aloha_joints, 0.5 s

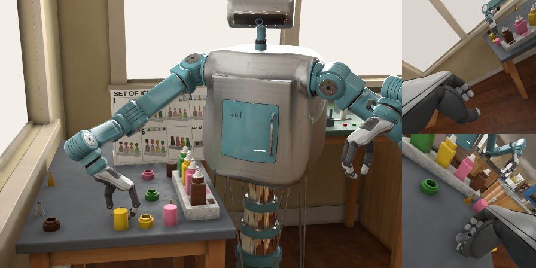R joints 61 24 -43 52 84 -95 -94, 528 -205 22, 0 0 -100, -35 94 0, 35, tips 16 22 125, 21 72 125, 4 72 126. L joints -10 55 46 133 84 -94 -8, 329 389 198, 0 0 -100, -87 50 0, 31, tips 15 -24 124, 21 -70 125, 4 -70 125. Torso joints 335. Base. Camera 1464 605 588, -83 -49 -26, -51 86 1
[-0.177, 0.952, 0.802, 2.320, 1.473, -1.642, -0.142, 0.32, 0.015, -0.024, 0.124, 0.021, -0.070, 0.125, 0.004, -0.070, 0.125, 1.070, 0.419, -0.758, 0.906, 1.469, -1.653, -1.646, 0.36, 0.016, 0.022, 0.125, 0.021, 0.072, 0.125, 0.004, 0.072, 0.126, 0.335, 0.000, 0.000, 0.000]

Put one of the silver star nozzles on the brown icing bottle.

[-0.177, 0.952, 0.802, 2.320, 1.473, -1.642, -0.142, 0.32, 0.015, -0.025, 0.124, 0.021, -0.070, 0.125, 0.004, -0.070, 0.125, 1.064, 0.420, -0.758, 0.908, 1.468, -1.649, -1.647, 0.17, 0.015, 0.032, 0.125, 0.021, 0.063, 0.125, 0.004, 0.061, 0.126, 0.335, 0.000, 0.000, 0.000]
